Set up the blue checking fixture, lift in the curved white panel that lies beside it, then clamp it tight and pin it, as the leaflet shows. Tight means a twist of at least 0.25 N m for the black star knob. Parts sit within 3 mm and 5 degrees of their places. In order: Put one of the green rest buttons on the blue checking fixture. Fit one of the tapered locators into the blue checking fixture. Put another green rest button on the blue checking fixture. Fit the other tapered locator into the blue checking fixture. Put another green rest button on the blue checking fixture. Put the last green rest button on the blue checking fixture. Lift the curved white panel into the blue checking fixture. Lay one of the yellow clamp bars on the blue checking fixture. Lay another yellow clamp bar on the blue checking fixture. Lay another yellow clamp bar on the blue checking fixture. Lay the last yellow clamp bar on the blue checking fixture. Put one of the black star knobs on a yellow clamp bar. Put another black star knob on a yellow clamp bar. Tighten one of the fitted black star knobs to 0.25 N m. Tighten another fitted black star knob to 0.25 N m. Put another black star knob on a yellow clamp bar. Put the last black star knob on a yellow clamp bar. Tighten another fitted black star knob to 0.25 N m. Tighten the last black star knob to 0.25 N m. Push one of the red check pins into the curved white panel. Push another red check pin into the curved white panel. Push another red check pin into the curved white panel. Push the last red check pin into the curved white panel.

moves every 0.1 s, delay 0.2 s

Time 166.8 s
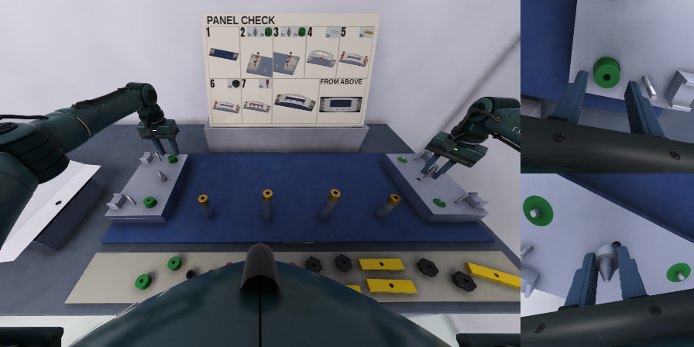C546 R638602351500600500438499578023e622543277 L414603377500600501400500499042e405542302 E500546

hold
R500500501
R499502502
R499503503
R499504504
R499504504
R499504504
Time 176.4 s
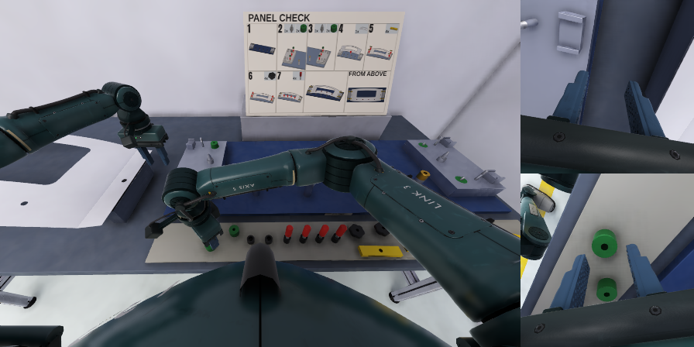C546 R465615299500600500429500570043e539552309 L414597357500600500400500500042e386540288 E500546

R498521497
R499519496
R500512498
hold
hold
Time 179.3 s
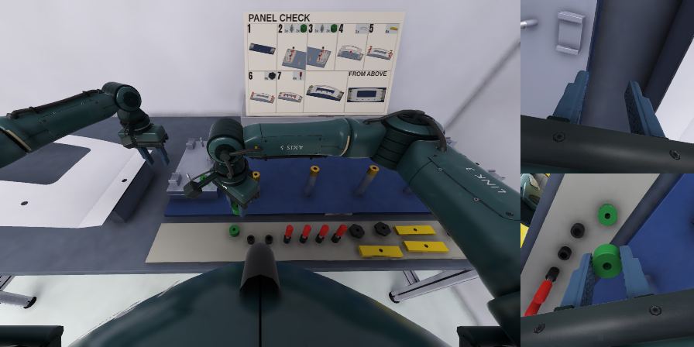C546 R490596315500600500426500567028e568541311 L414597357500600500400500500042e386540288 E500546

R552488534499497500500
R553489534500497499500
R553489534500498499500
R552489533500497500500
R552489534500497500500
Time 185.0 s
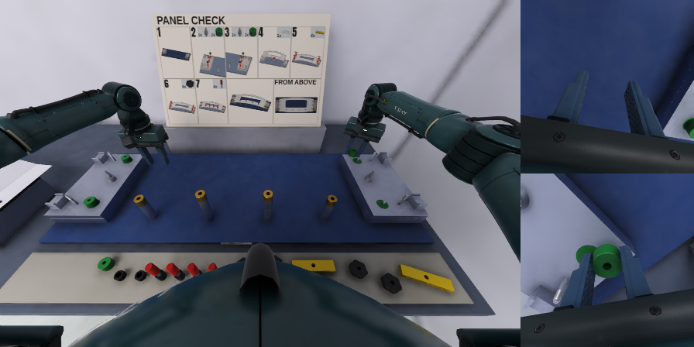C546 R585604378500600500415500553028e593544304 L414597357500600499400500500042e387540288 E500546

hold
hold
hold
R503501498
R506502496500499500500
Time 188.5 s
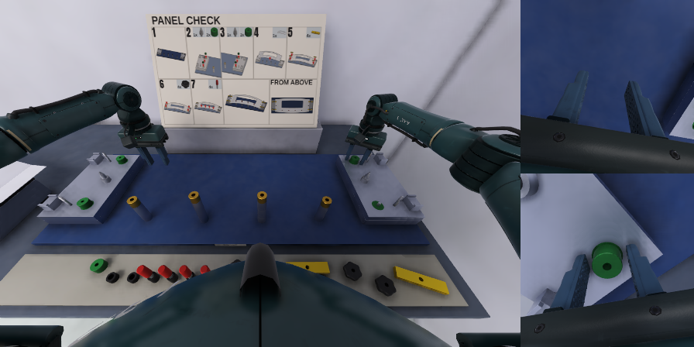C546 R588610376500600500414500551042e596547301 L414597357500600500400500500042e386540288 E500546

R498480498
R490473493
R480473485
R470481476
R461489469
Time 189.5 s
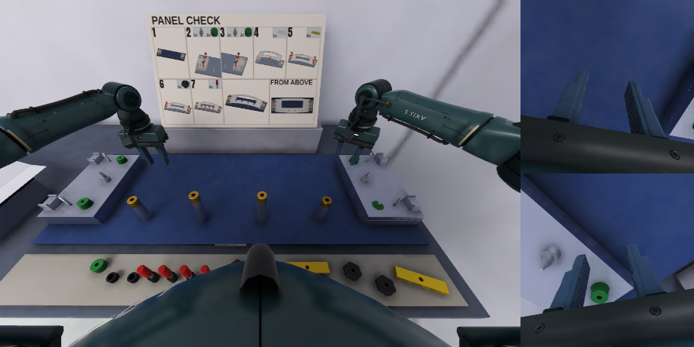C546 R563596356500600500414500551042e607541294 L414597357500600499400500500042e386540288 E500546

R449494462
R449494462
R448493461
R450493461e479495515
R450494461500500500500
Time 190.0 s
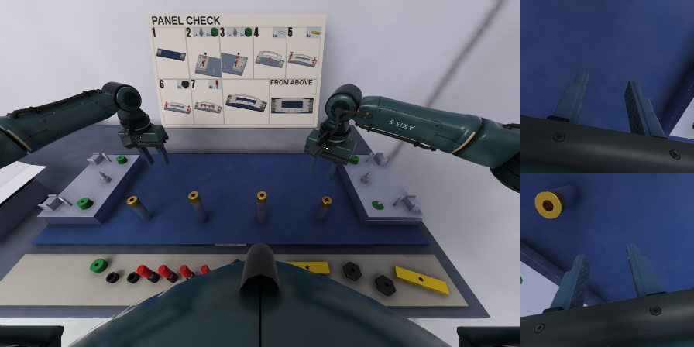C546 R537592335500600500414500551042e602541298 L414597357500600499400500500042e386540288 E500546

R450494461
R449493462
R450493462
R450494461
R450494460
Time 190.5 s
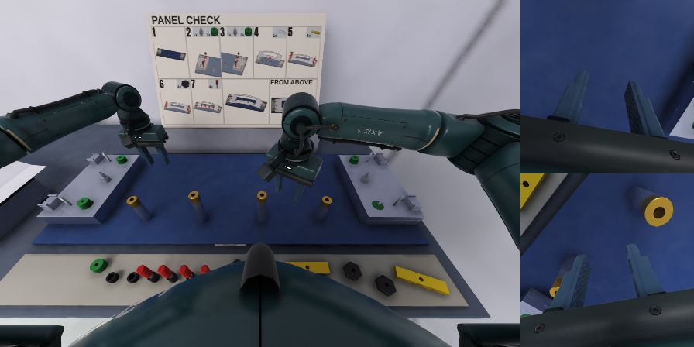C546 R511588314501600500414500551042e584539308 L414597357500600500400500500042e386540288 E500546

R451493461
R452493463
R456497466
R464505472
R474516479
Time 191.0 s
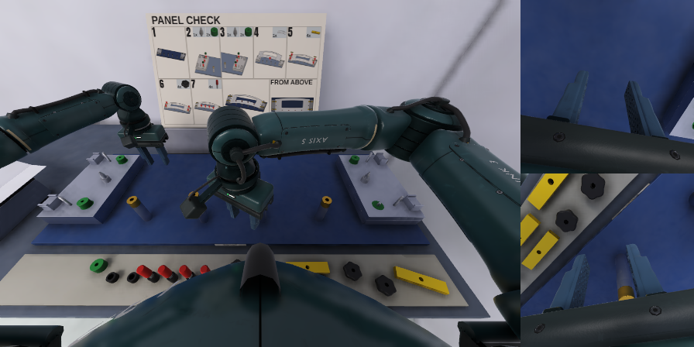C546 R488585295501600500414501551042e561537312 L414597357500600500400500500042e386540288 E500546

R485529488500500501500
R494534495
R499532499
R500522500
R500511501
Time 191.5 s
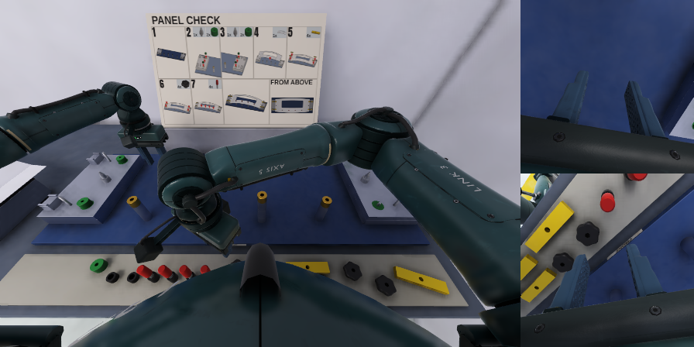C546 R477595286501600500414501552042e547542312 L414597357500600500400500500042e386540288 E500546

hold
R500500500
hold
R500500500
B500503500
B500507500
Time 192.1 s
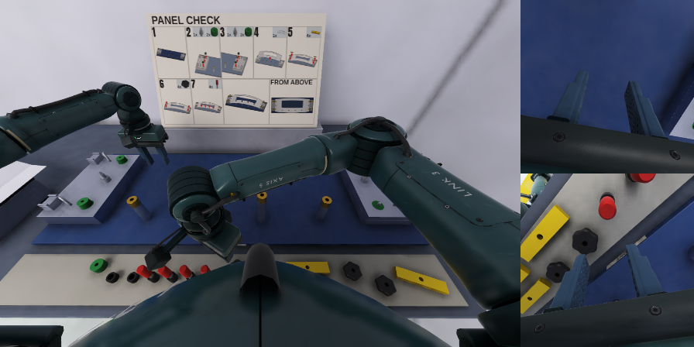C546 R477601286500600500414500551042e547545311 L414597357500600500400500500042e386540288 E500546

B500511500
B500515500
B499519500
B499522499
B499525499
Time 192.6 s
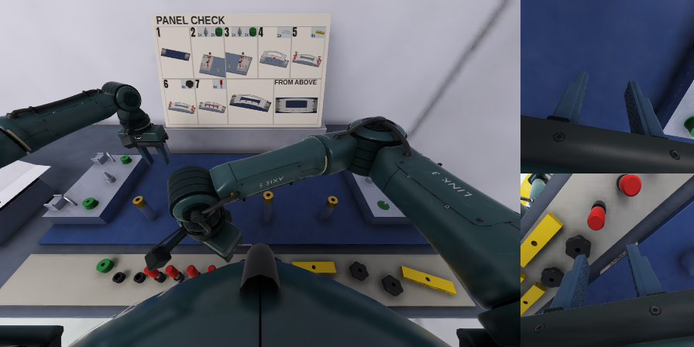C546 R476601286500600500414500551042e547545311 L414597357500600499400500499042e386540288 E500546

B500528500
B500532500
B499534500
B499535499
B499537499
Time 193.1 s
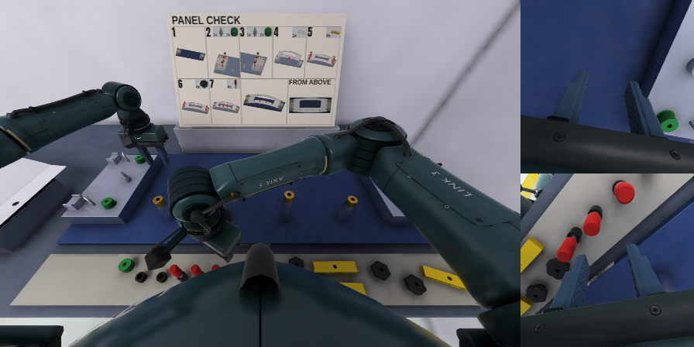C546 R477601286500600500414500551042e549545311 L414597357500600500400500500042e388540288 E500546

B499538499
B499539500
B499540500
B499540499
B499539499
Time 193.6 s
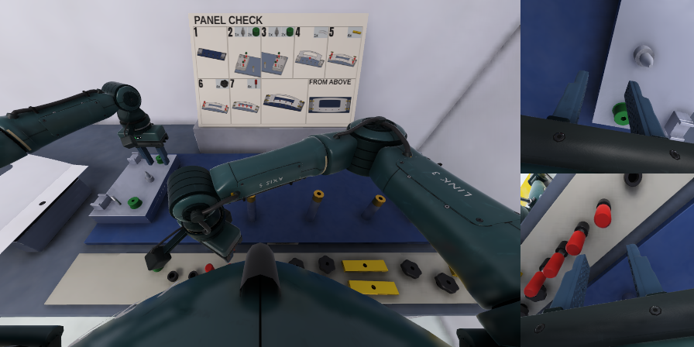C546 R477601286500600500414500551042e550545311 L414597357500600500400500500042e389540288 E500546

B499538500
B499536500
B500535499
B500533499
B499530500
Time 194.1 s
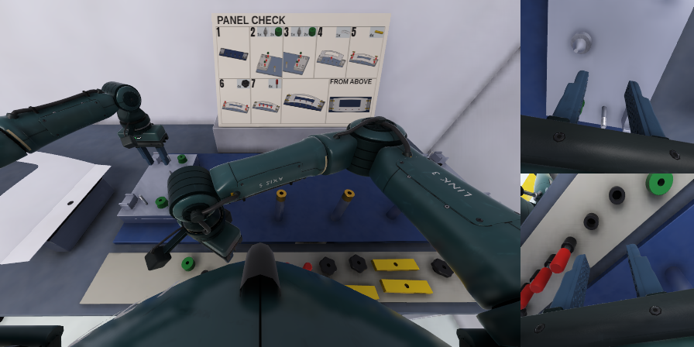C546 R477601286500600500414500551042e547545311 L414597357500600500400500500042e386540288 E500546

B499527500
B499524500
B500522499
B500518499
B500514500
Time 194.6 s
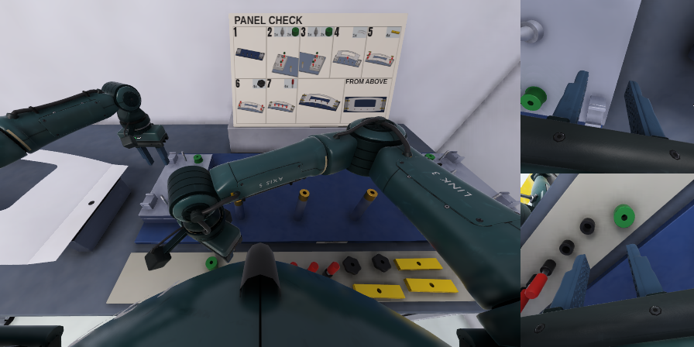C546 R477601286500600500414500551042e549545311 L414597357500600500400500500042e388540288 E500546

B499510500
B500506500
hold
hold
hold
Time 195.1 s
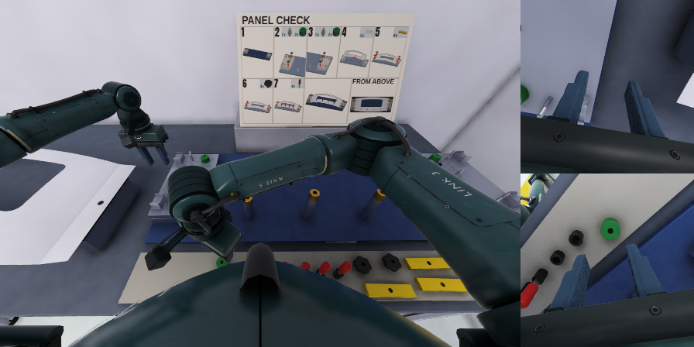C546 R477601286500600500414500551042e548545311 L414597357500600500400500500042e387540288 E500546

hold
hold
R499512500
R498525500
R497539499
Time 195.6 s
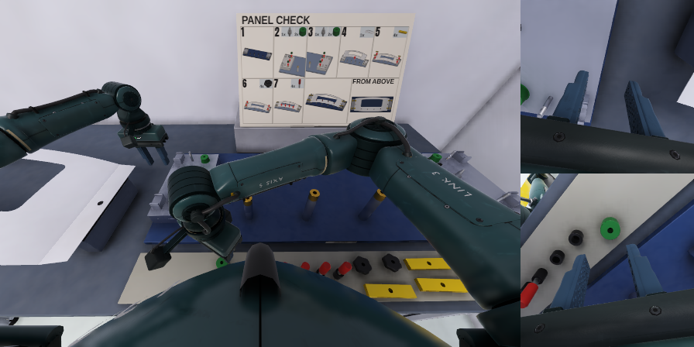C546 R476603286500600500414500551042e547546311 L414597357500600500400500500042e386540288 E500546

R496546499
R497540499
R498528499
R499513500
R500504500
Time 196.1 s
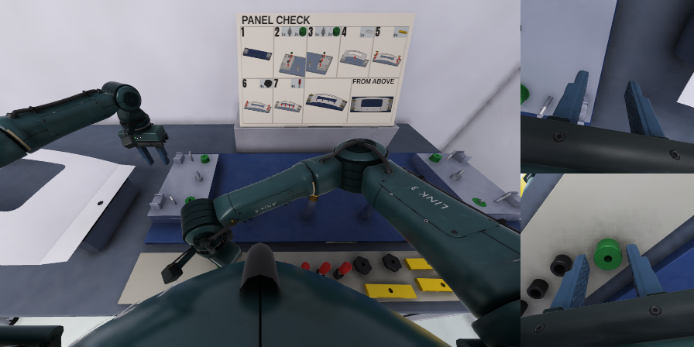C546 R475622285500600499414500552042e545555309 L414597357500600500400500500042e386540288 E500546

R500500500
R500500500500500500460
R500500500500500500460
R500500500500500500460
R500500500500500500468
hold
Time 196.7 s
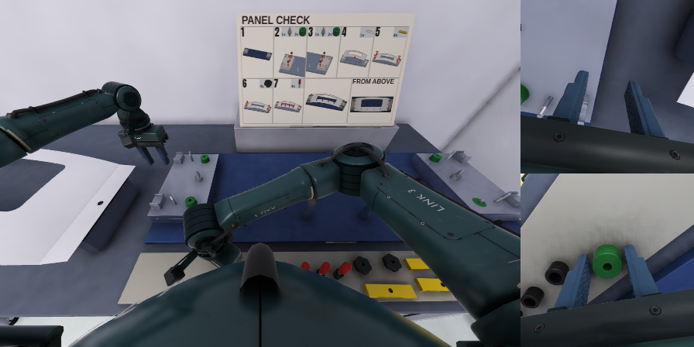C546 R475624285500600500414500552032e545556309 L414597357500600500400500500042e386540288 E500546

hold
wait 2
R500490500
R502479500
R511472502500501500500
R522471505500502500500
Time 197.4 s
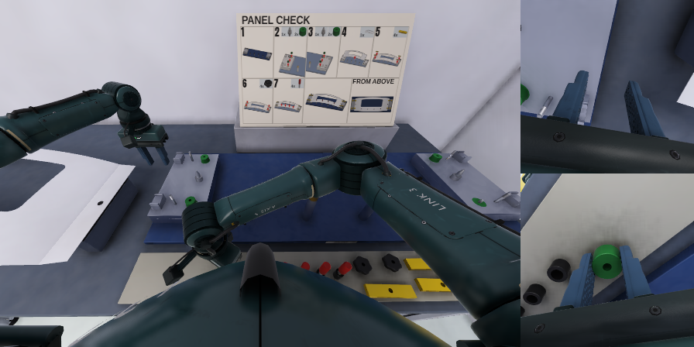C546 R475621285500600500414500552028e545555309 L414597357500600500400500500042e386540288 E500546

R537478509500504500500
R549486511500505500500
R557491512500506500500
R561491513500506499500
R562492514500506499500
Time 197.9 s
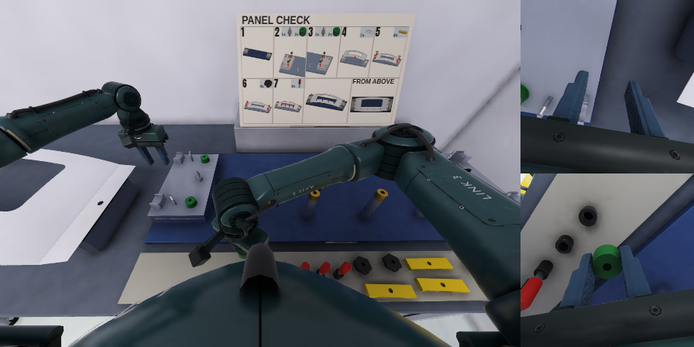C546 R496609290499600500418499558028e568547311 L414597357500600500400500500042e386540288 E500546

R563492514500506499500
R563491514499506499500
R563491513499506499500
R564492514500507500500
R563492513500506500500
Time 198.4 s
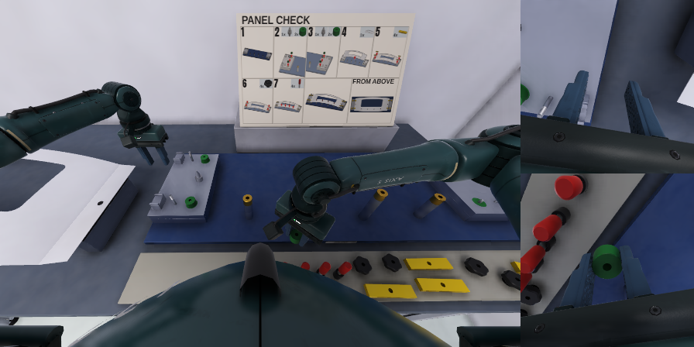C546 R525605297500600500424500565028e596542301 L414597357500600500400500500042e386540288 E500546

R563492513500506499500
R564491514500506499500
R563491514499507499500
R563491513499507499500
R562492513500506499500
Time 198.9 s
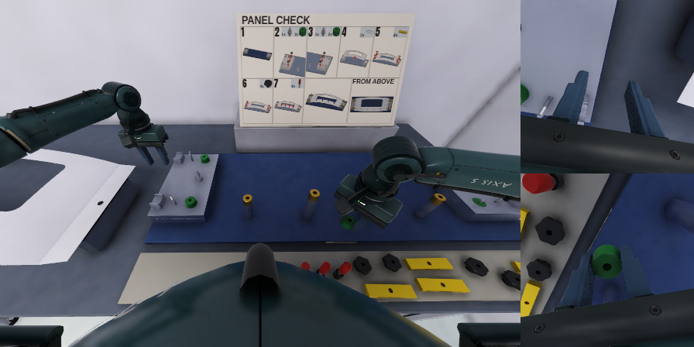C546 R561600305499600500433499575028e627538269 L414597357500600500400500500042e386540288 E500546

R562492513500506499500
R562491512500506500500
R562491513500506500500
R562491513500506499500
R562492513500506499500
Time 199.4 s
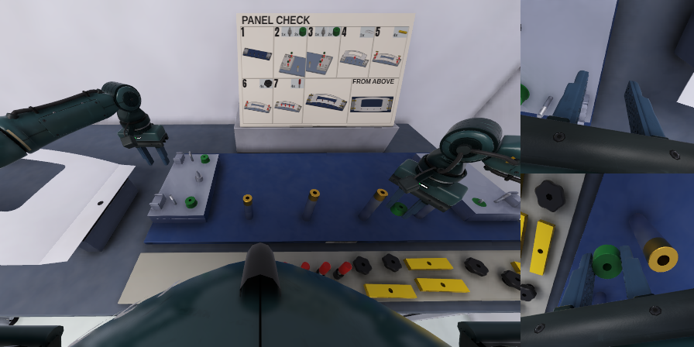C546 R590596312499600500441499581028e633537251 L414597357500600500400500500042e386540288 E500546

R562492513500507499500
R562492513500507500500
R561491513500506500500
R562491514500506499500
R561492514500506499500
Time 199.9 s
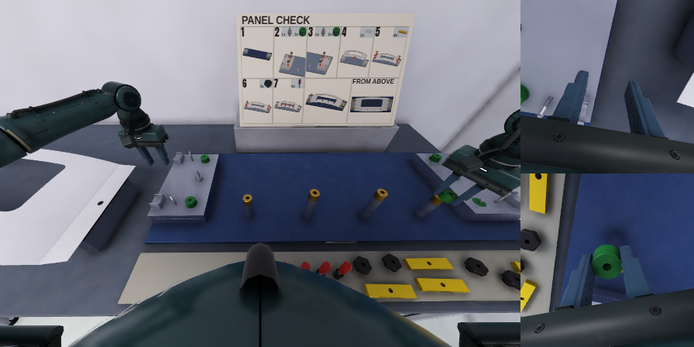C546 R623591319499600500451499587028e634537244 L414597357500600500400500500042e386540288 E500546

R560492513500506499500e496495521 Le499500500
R558493513500506499500e493494526
R554494513500506499500e491493532
R544504511500505499500e491498531
R532514509
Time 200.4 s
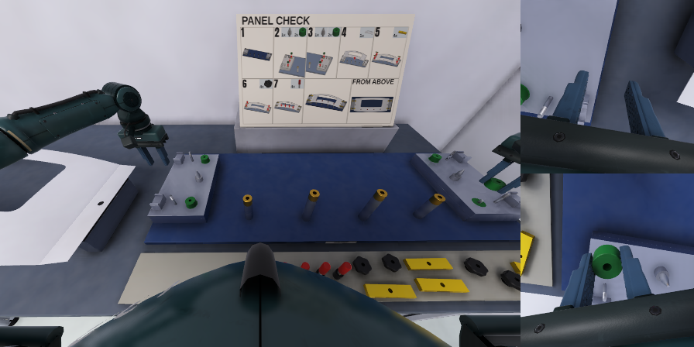C546 R658587327498600500462499593028e632535257 L414597357500600500400500500042e386540288 E500546

R519529506500501498500
R508538504
R501537502
R500528501
R500514501
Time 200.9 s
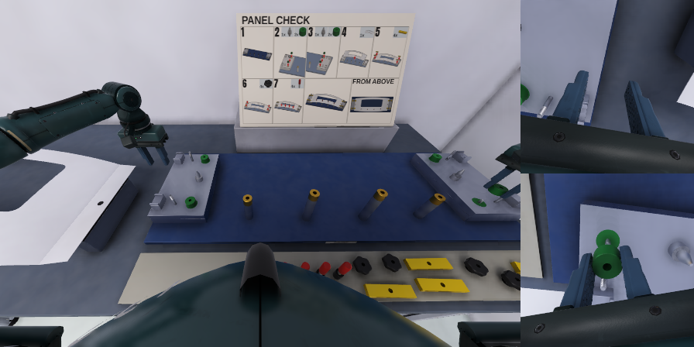C546 R668601329500600500465500594028e628539265 L414597357500600500400500500042e386540288 E500546

R499505501
hold
R500500500
hold
hold
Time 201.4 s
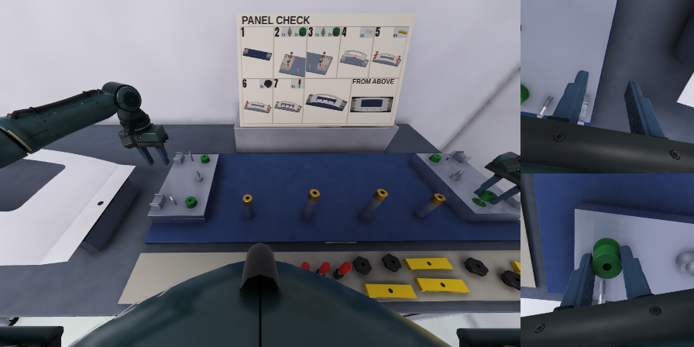C546 R667605329500600500465500594028e628540266 L414597357500600500400500500042e386540288 E500546

hold
R500502500
R501504500
R502504500
R502504501
R501505500
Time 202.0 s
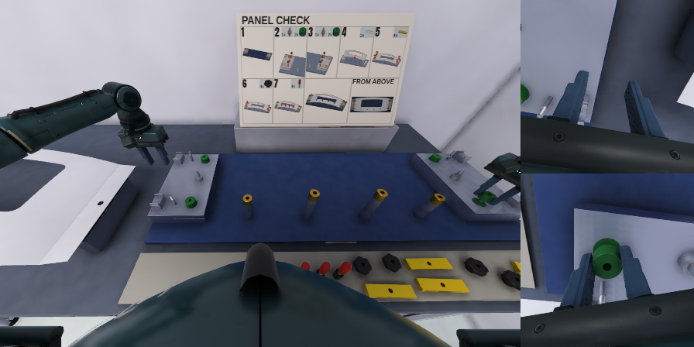C546 R668606329500600500465500594028e628541266 L414597357500600500400500500042e386540288 E500546

R500505500
R500505500
R500505500
R500506500
R500505500
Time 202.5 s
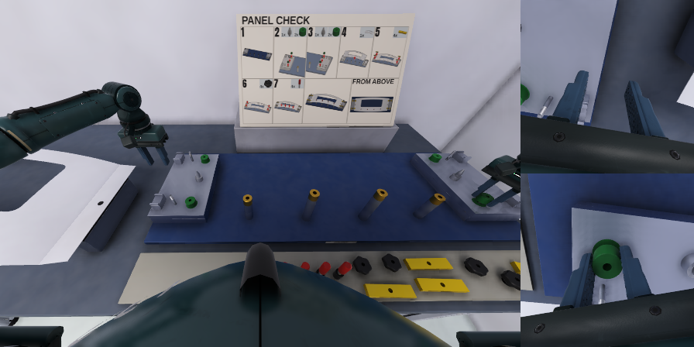C546 R668609329500600500465500594028e627542267 L414597357500600500400500500042e386540288 E500546

R500505500
R500504500
hold
R500502500
hold
hold
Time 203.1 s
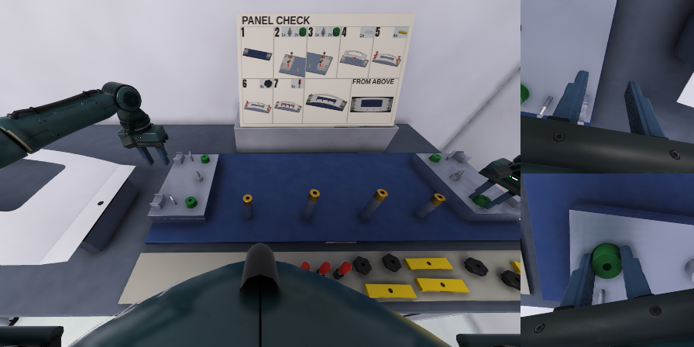C546 R668611329500600500465500594028e627542268 L414597357500600500400500500042e386540288 E500546

R500500500
hold
hold
hold
R500500500500500500514
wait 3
R500497500 L502498498500500500504
R499488500 L507495493
